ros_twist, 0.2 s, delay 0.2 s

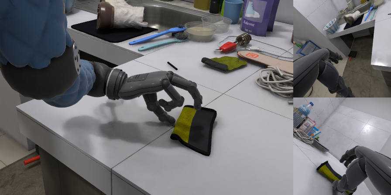R 330 -510 40, -20 -69 -69, -20 -66 72, 56, tips 17 11 123, 27 83 125, 6 83 125, -13 40 67. L 361 -41 186, 0 0 -100, -100 0 0, 96, tips 17 13 122, 29 -106 123, 6 -107 125, -18 -107 121. Camera -282 -376 409, 87 -8 -48, -7 -100 4

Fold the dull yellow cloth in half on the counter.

right_twist: {linear: {x: 0.012, y: 0.044, z: 0.100}, angular: {x: 0.59, y: -0.18, z: 0.04}}
right_gripper: {position: 0.064}
right_thumb: {thumb_x: -0.003, thumb_y: 0.011, thumb_z: 0.004}
right_index: {index_x: 0.000, index_y: 0.000, index_z: 0.000}
right_middle: {middle_x: 0.000, middle_y: 0.000, middle_z: 0.000}
right_ring: {ring_x: 0.000, ring_y: 0.000, ring_z: 0.000}
left_twist: {linear: {x: 0.000, y: 0.000, z: 0.000}, angular: {x: 0.00, y: 0.00, z: 0.00}}
left_gripper: {position: 0.096}
left_thumb: {thumb_x: 0.000, thumb_y: 0.000, thumb_z: 0.000}
left_index: {index_x: 0.000, index_y: 0.000, index_z: 0.000}
left_middle: {middle_x: 0.000, middle_y: 0.000, middle_z: 0.000}
left_ring: {ring_x: 0.000, ring_y: 0.000, ring_z: 0.000}
